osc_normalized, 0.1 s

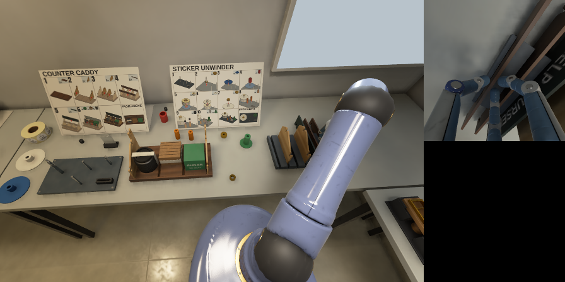R 491 -387 52, -1 -6 -100, -1 100 -6, 17, tips 0 -18 146, 13 8 146, -14 9 147. Base. Camera 14 147 742, 60 -3 -80, -5 -100 0

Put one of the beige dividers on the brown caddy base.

[0.002, 0.012, 0.056, 0.000, 0.000, 0.000, 0.68, 0.000, -0.010, 0.000, 0.016, 0.009, 0.003, -0.014, 0.002, -0.002, 0.000, 0.000, 0.000]
